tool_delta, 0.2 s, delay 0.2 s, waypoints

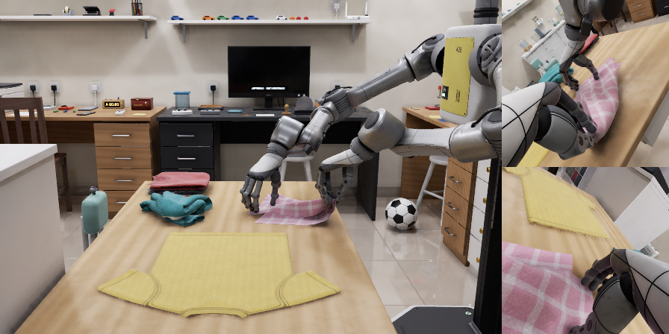R 39 443 1368, -2 100 -2, -72 -3 -70, 64, tips 12 11 134, 25 91 135, 7 91 135, -11 92 131. L 220 387 1249, -5 100 3, 90 5 -44, 0, tips 18 -45 133, 25 -58 135, 6 -59 134, -12 -54 131. Base. Camera 1222, 0 24 97, 100 0 0

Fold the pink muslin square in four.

R500500505500500500501t500500500i500500500m500499500r500501500 L500500500500500500500t500492497i498507497m500499500r500500500 B500499500
